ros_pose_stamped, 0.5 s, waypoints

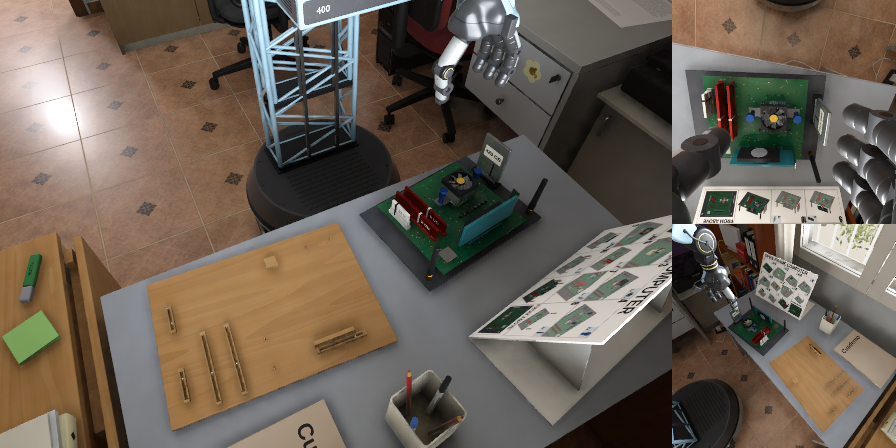R 592 48 1026, 0 2 -100, -12 99 2, 98, tips 0 -61 177, 30 60 179, 0 60 178, -30 60 178. Camera 1146 -508 1552, -55 27 -79, 45 89 -1
pose: {position: {x: 0.5916, y: 0.0478, z: 1.0259}, orientation: {x: -0.061, y: 0.998, z: 0.010, w: 0.001}}
gripper: {position: 0.0977}
thumb: {thumb_x: 0.0000, thumb_y: -0.0611, thumb_z: 0.1766}
index: {index_x: 0.0303, index_y: 0.0602, index_z: 0.1786}
middle: {middle_x: 0.0000, middle_y: 0.0599, middle_z: 0.1783}
ring: {ring_x: -0.0303, ring_y: 0.0602, ring_z: 0.1782}

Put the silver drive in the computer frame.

pose: {position: {x: 0.5802, y: 0.0221, z: 1.0462}, orientation: {x: -0.061, y: 0.998, z: 0.000, w: 0.000}}
gripper: {position: 0.1366}
thumb: {thumb_x: 0.0000, thumb_y: -0.0804, thumb_z: 0.1762}
index: {index_x: 0.0303, index_y: 0.0807, index_z: 0.1784}
middle: {middle_x: 0.0000, middle_y: 0.0802, middle_z: 0.1782}
ring: {ring_x: -0.0303, ring_y: 0.0807, ring_z: 0.1781}
